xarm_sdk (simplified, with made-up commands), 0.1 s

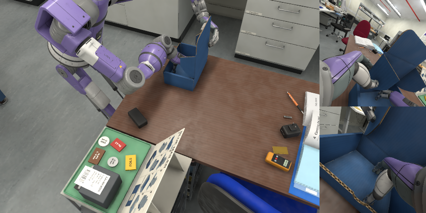R 416 149 756, 2 0 -100, 98 21 2, 86, tips 15 -4 124, 21 97 126, 4 97 125, -13 97 122. L 481 269 888, 3 -91 -42, -100 -4 1, 26, tips 14 -25 125, 21 -66 126, 4 -67 125, -13 -67 122. Base. Camera 768 -765 1771, -29 52 -80, 90 44 -4
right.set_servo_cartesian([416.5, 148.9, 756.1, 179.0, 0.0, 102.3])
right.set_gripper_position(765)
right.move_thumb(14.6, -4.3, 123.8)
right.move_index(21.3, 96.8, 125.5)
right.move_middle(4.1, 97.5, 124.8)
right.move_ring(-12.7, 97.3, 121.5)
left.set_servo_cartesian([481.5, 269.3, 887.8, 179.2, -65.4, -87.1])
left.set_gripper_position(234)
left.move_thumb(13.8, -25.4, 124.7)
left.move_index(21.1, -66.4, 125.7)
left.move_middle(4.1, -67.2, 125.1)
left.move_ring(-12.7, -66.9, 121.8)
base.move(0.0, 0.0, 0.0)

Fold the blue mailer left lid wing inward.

right.set_servo_cartesian([415.5, 148.1, 747.5, 178.7, -0.1, 101.9])
right.set_gripper_position(632)
right.move_thumb(21.6, 3.9, 125.1)
right.move_index(21.3, 97.0, 125.5)
right.move_middle(4.2, 96.0, 125.7)
right.move_ring(-12.6, 97.4, 121.5)
left.set_servo_cartesian([484.3, 264.0, 887.8, 179.0, -65.5, -86.9])
left.set_gripper_position(15)
left.move_thumb(16.9, -45.5, 117.6)
left.move_index(20.1, -58.2, 122.1)
left.move_middle(4.1, -64.9, 122.6)
left.move_ring(-12.8, -65.7, 121.4)
base.move(0.0, 0.1, 0.0)
